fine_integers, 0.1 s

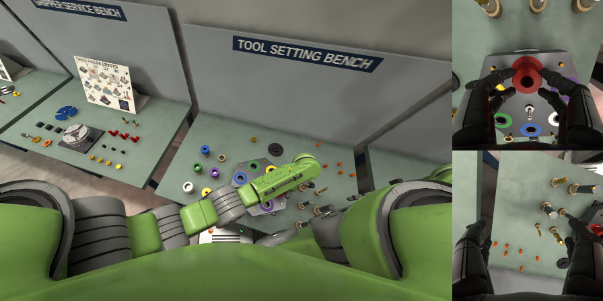R 209 -560 258, 0 0 -100, 0 100 0, 126, tips 18 -74 147, 18 74 147, -18 74 147, -18 -74 147. L 310 -280 125, 0 -1 -100, -92 38 0, 38, tips 20 26 146, 18 -28 146, -18 -28 146, -18 27 146. Base. Head 0 60. Camera 99 -5 858, 50 0 -87, 0 -100 0
20867,-56038,25765,-2,-31397,-31,12610,1842,-7385,14667,1842,7367,14672,-1842,7367,14672,-1842,-7367,14672,31043,-28008,12496,17451,-26086,84,3806,1970,2626,14605,1842,-2780,14641,-1842,-2807,14640,-1843,2655,14605,0,0,0,-10,10478

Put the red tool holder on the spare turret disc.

20834,-55977,25814,-3,-31411,2,12610,1842,-7381,14668,1842,7362,14674,-1842,7362,14675,-1842,-7362,14675,30842,-25132,14617,17465,-26092,19,6281,1870,4326,14605,1842,-4280,14641,-1842,-4306,14640,-1842,4055,14605,-2,0,2,-7,10477
